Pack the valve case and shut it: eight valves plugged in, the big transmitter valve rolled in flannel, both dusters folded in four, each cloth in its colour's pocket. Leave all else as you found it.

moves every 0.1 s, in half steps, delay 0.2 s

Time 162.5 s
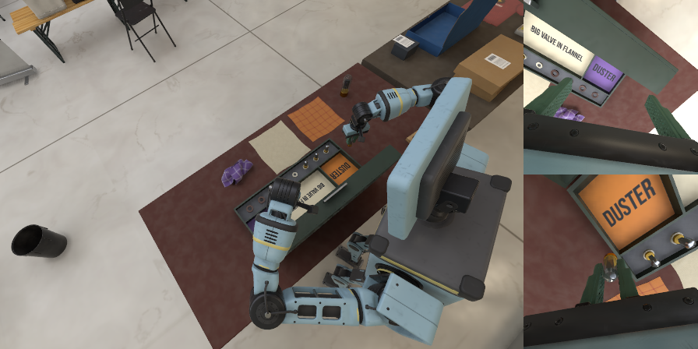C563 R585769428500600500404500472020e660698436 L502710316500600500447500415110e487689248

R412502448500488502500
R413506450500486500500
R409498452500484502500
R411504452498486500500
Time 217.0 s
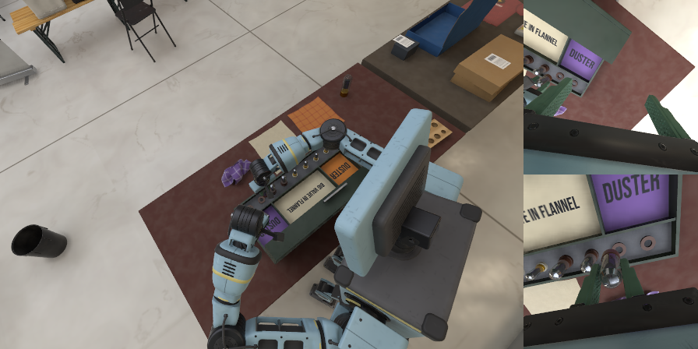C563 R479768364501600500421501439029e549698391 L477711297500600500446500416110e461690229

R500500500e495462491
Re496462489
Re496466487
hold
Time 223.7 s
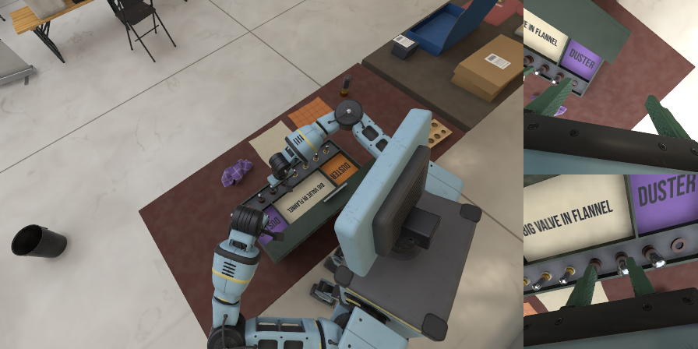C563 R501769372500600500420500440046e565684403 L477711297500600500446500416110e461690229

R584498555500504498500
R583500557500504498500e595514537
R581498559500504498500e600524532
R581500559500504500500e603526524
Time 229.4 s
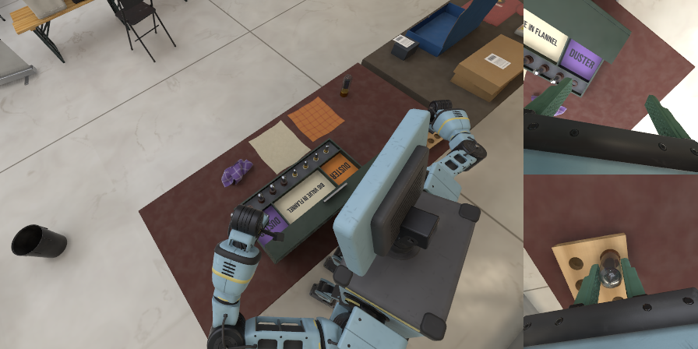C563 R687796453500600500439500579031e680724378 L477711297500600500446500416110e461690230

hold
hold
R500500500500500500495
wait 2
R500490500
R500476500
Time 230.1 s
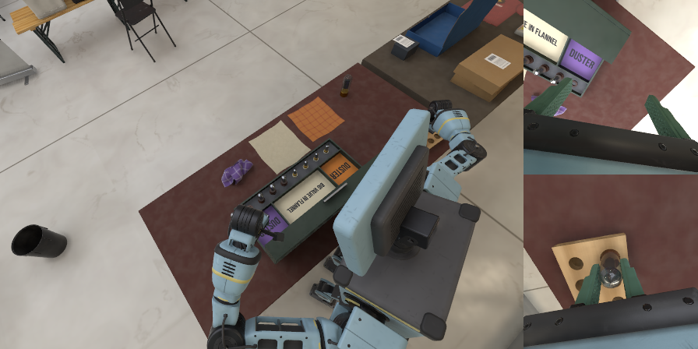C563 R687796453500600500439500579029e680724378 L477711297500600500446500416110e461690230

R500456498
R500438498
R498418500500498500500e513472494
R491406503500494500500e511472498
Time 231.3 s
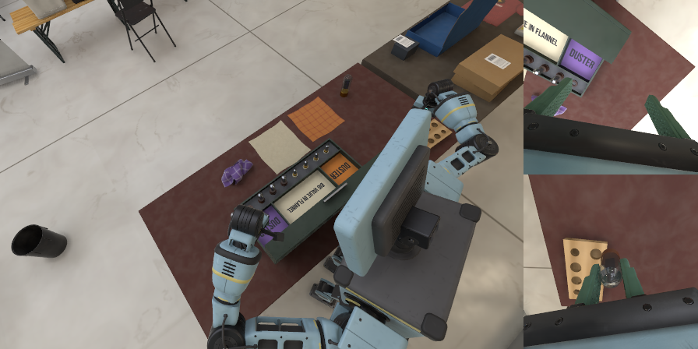C563 R671766454501600501418500557029e683714377 L477711297500600500446500416110e461690230

R429498502500466500500
R429498500500466500500e489498518
R429498498500466500500e486504520
R426496495500466500500
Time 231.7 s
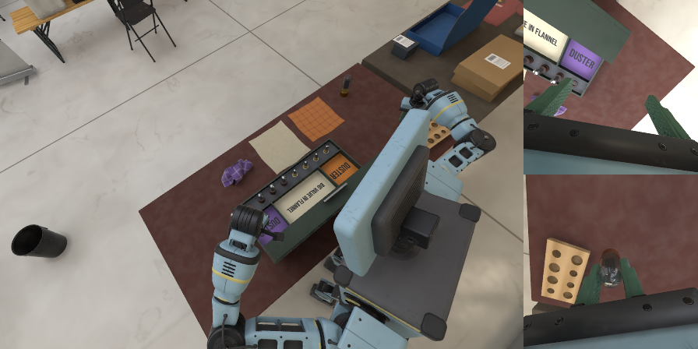C563 R656765455501600500406501535029e681712381 L477711297500600500446500416110e461690230

R425498489500466500500
R425500485500466502500
R424500481500468502500
R417500475500468500500e482500523
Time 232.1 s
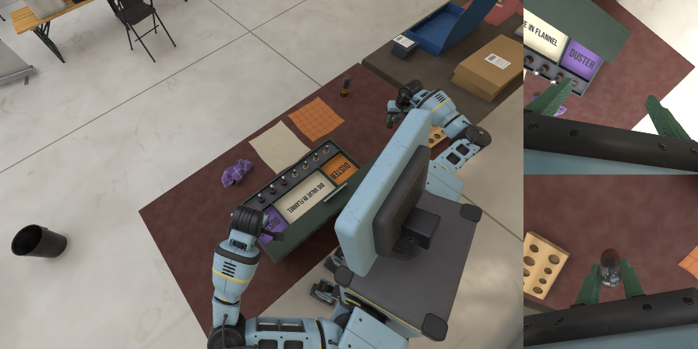C563 R640765453501600501400501509029e678712385 L477711297500600500446500416110e461690229

R412500468498472500500
R409498464498476500500
R408500458500478500500
R406500455500480502500e472488532
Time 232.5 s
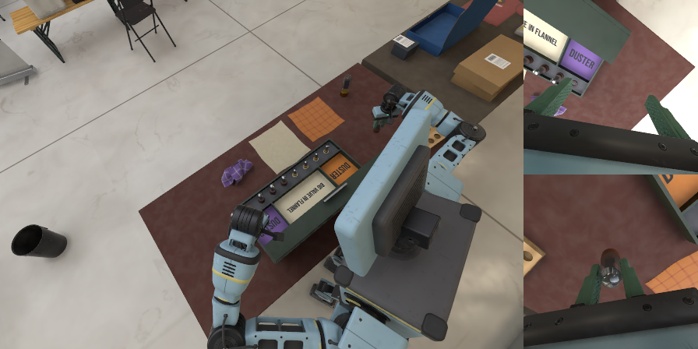C563 R619765446501600500401501485029e673710392 L477711297500600500446500416110e461690230

R407500453500480502500e468492533
R409500454500480502500
R409502452500482500500
R409500452500482500500
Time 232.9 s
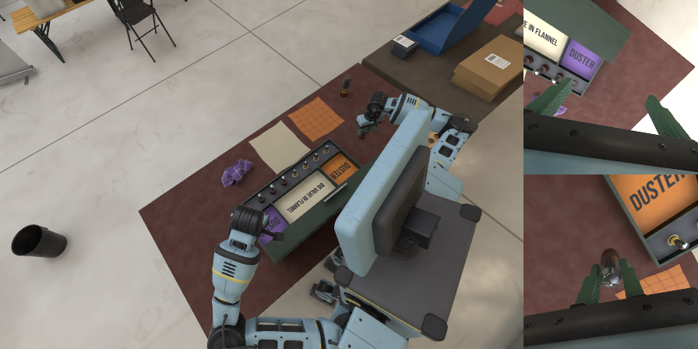C563 R599765436501600501405501470029e666707399 L477711297500600500446500416110e461690230

R411500450498482500500
R411500452498482502500
R411500452500482502500
R411500452500484500500
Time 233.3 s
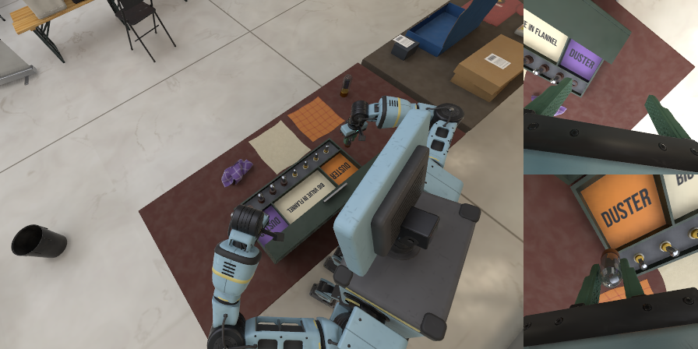C563 R582765426501600500409501459029e657703406 L477711297500600500446500416110e461690230

R409500450500488500500e414468538
R409500450500492502500
R409500454500494502500
R409502452500494500500
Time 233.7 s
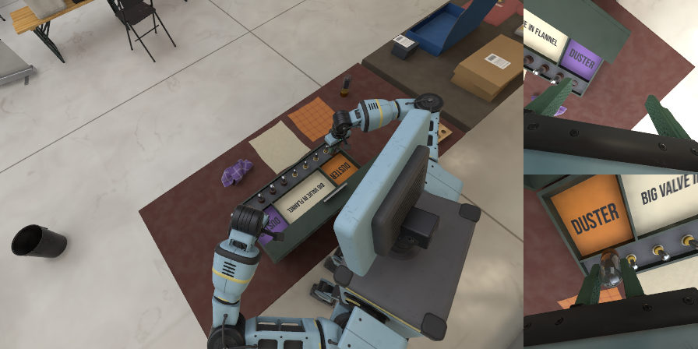C563 R562765415501600501414501449029e640697415 L477711297500600500446500416110e461690230

R409500452500494500500
R409500450500494502500e397482506
R411502450500494502500e399482499
R411502450
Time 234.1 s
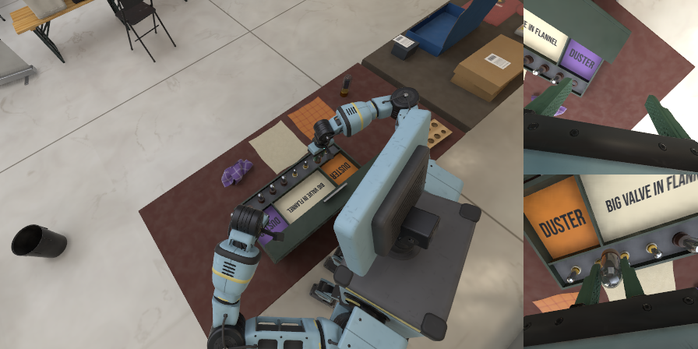C563 R542766405501600501416501446029e618692419 L477711297500600500446500416110e461690230

R409502450500496500500
R412506448500494500500
R409502450500494502500
R415502453500494502500e410498468
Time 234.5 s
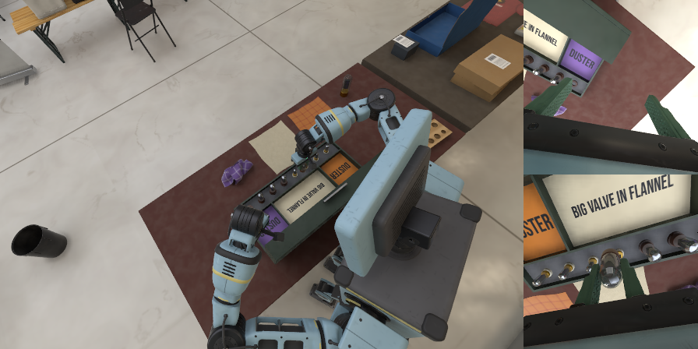C563 R523767393501600501418501443029e595690417 L477711297500600500446500416110e461690230

R430502459
R450500471500496500500
R474502483
hold
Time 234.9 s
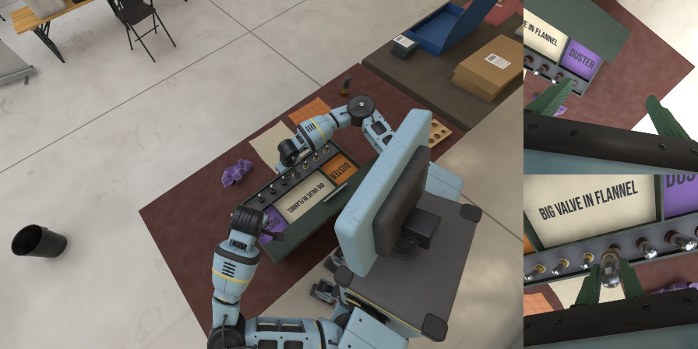C563 R506767384500600501420501440029e577690411 L476711297500600500446500416110e461689229

hold
hold
hold
B501503500
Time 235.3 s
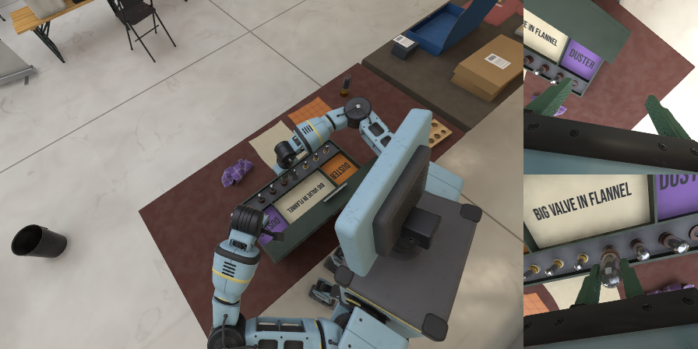C563 R504767383500600500421500439029e573690409 L477711297500600500446500416110e461690229

B503508500
B505514500
B508520500
B510524501
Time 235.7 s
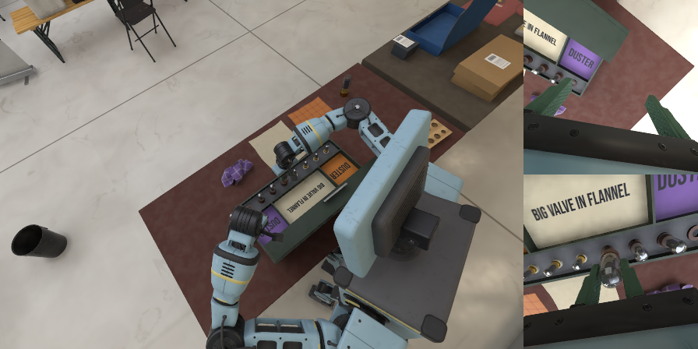C563 R503767382500600500421500439029e572690408 L475710296500600500446500416110e460690229

R496500499 B511528501
B512532500
B513534500
B513535500
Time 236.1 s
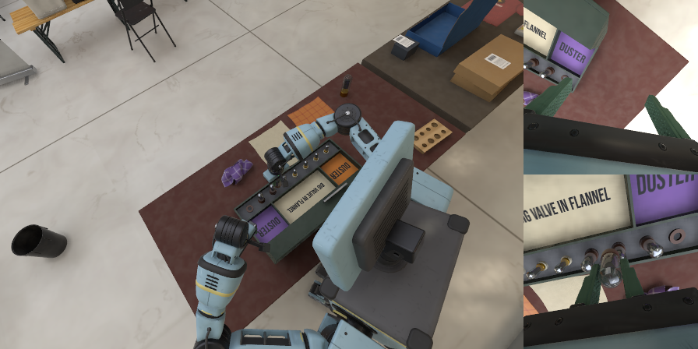C563 R491767373500600500421500439029e560690400 L464711288500600500446500416110e448690220

B513536501
B513536501
B513533500
B512531500
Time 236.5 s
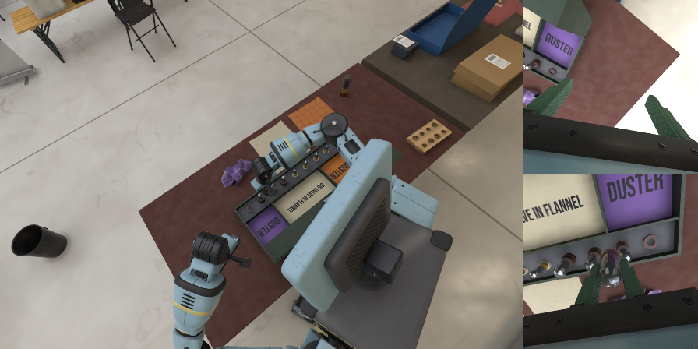C563 R479767364500600500421501439029e550691392 L452711278500600500447500415110e438690212

B511528500
B509523501
B507518501
B505513500
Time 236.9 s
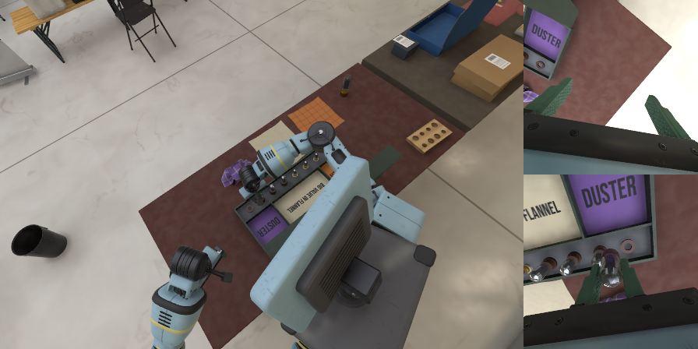C563 R468767356501600500421501439029e538690383 L440711270500600500447500415110e427690203

B503508500
hold
hold
hold
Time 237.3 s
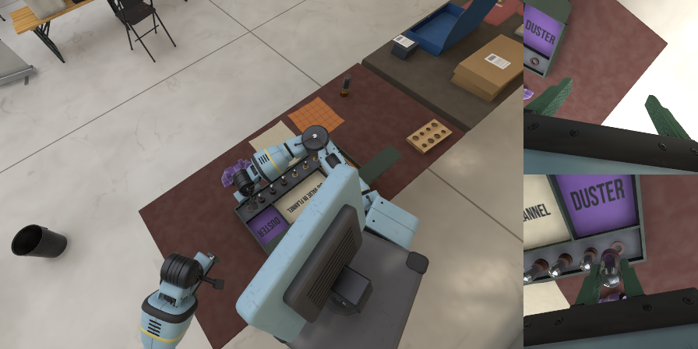C563 R463767352501600500421501439029e532690379 L436711267500600500447500415110e421690199

hold
hold
R489516502
R479536506
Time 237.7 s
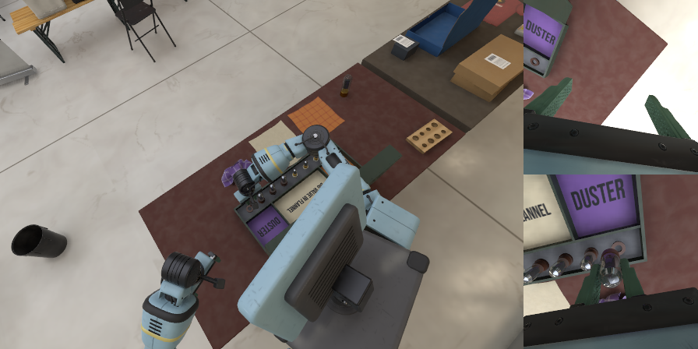C563 R464767353500600500421500439029e532690380 L437711267500600500447500415110e421690199

R472560511
R469572513500502502500
R481568507
R493552503
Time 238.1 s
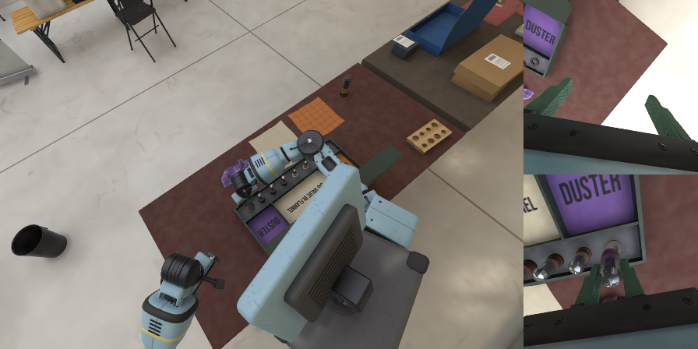C563 R459776354501600500421501439029e528695378 L436711267500600500447500415110e421690199

R500536502
R500526500
hold
R500504500
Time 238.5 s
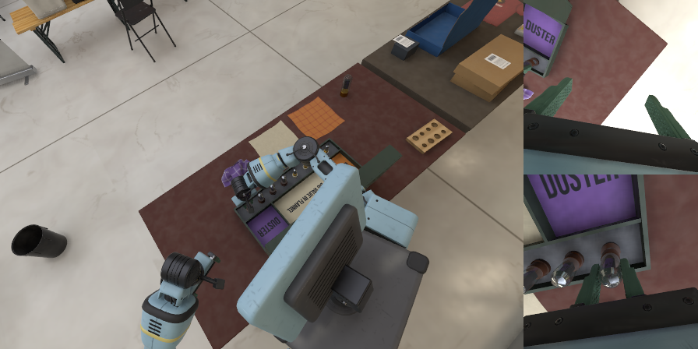C563 R457787355500600500421500439029e525702376 L436711267500600500447500415110e421690199

hold
hold
R500502500
R500504500
R500506500
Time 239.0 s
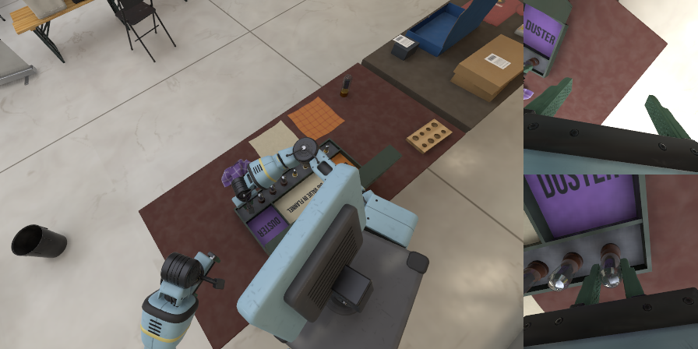C563 R457788355500600500421500439029e525703376 L436711267500600500447500415110e421690199

R500506502
R500506502
R500506500
R500506500
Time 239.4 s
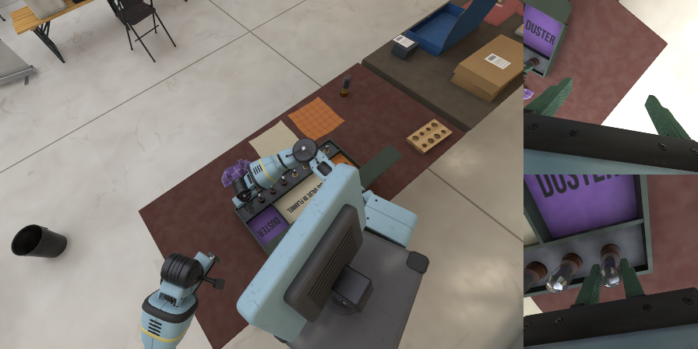C563 R457790355500600500421500439029e525704375 L436711267500600500447500415110e421690199

R500508500
R500508500
R500510500
R500512500
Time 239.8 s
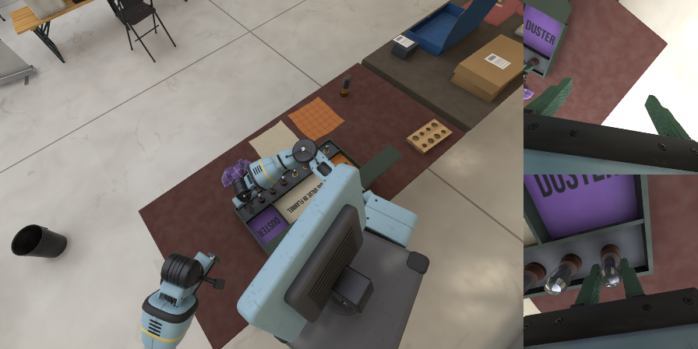C563 R457790355500600500421500439029e525704375 L437711267500600500447500415110e421690199

R500514500
R500514500
R500516500
hold
